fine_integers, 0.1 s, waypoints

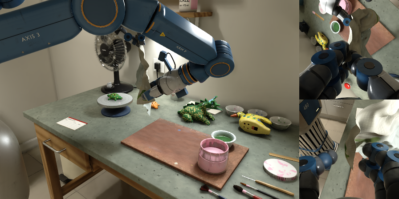R 489 -336 255, -18 83 -53, 98 21 0, 34, tips 0 -29 115, 15 28 117, -15 27 117. L 534 -243 396, 18 -47 -86, -62 62 -47, 0, tips 0 4 116, 17 -8 120, -17 -8 120. Camera -23 -741 491, 72 59 -37, 63 -78 -1
48883,-33554,25465,-14073,-17403,-7788,3398,0,-2910,11524,1520,2839,11699,-1515,2658,11695,53417,-24269,39633,10845,-28279,8193,0,0,384,11593,1680,-820,11971,-1657,-818,11971

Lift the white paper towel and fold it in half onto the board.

48732,-33085,25124,-14091,-17411,-7782,3553,0,-2830,11587,1521,2736,11744,-1515,2685,11755,53378,-24314,39650,10922,-28248,8186,0,0,-341,11114,1481,-206,11669,-1484,-187,11685
